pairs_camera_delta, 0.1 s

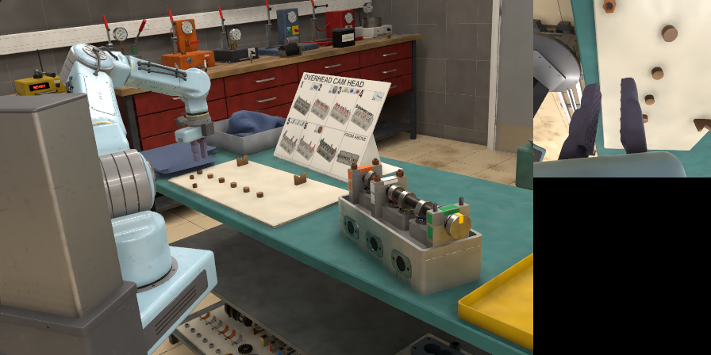R -181 -66 1575, 9 94 31, 59 -31 74, 20. Base. Camera 535, -9 -94 -32

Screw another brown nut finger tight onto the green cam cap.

position x=-15 y=+14 z=+22 rotation rx=-0.9 ry=-8.9 rz=-3.0 | base forward=+0 left=+0 turn_left=+0.0
